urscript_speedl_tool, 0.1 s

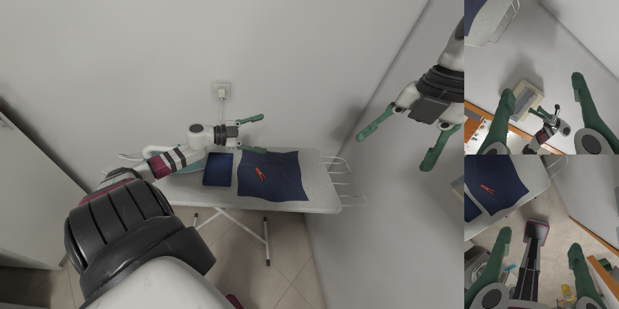R 329 243 264, 0 100 0, 66 0 -75, 100. L 97 359 461, 99 7 13, -7 -60 80, 100. Camera 1535, 0 70 71, 100 0 0

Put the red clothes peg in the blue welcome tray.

speedl(in_tool([0.000, 0.000, 0.000, 0.00, 0.00, 0.00]), a=5) # right
rq_move(0) # right
speedl(in_tool([0.025, -0.047, 0.141, 0.68, 0.12, 0.98]), a=5) # left
rq_move(0) # left
